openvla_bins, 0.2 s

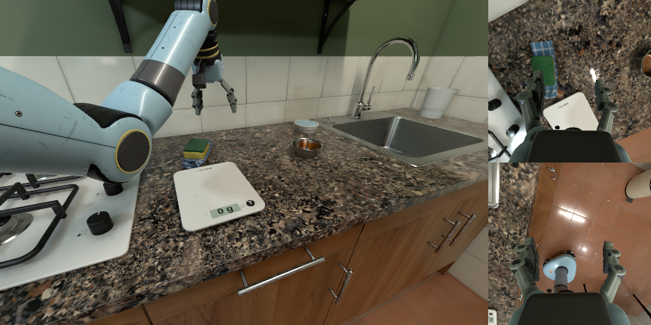R 602 -26 323, 16 84 52, 68 29 -68, 104. L -79 -153 562, 6 65 76, 99 4 -12, 85. Head 24 29. Camera 289, 0 -88 -48

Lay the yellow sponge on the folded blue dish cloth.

done
